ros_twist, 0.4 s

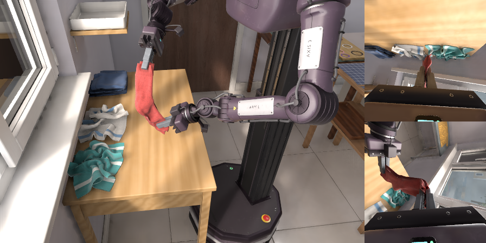R 444 -51 1140, 50 65 -57, 34 45 82, 4. L 417 -6 918, 67 -51 -53, 56 82 -8, 4. Base. Camera 633 753 1577, -29 -72 -64, -93 37 0

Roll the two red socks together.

right_twist: {linear: {x: -0.006, y: 0.011, z: -0.006}, angular: {x: 0.00, y: 0.00, z: 0.00}}
right_gripper: {position: 0.000}
left_twist: {linear: {x: 0.002, y: 0.001, z: 0.003}, angular: {x: -0.49, y: 0.29, z: 0.33}}
left_gripper: {position: 0.000}
cmd_vel: {linear: {x: 0.000, y: 0.000}, angular: {z: 0.000}}
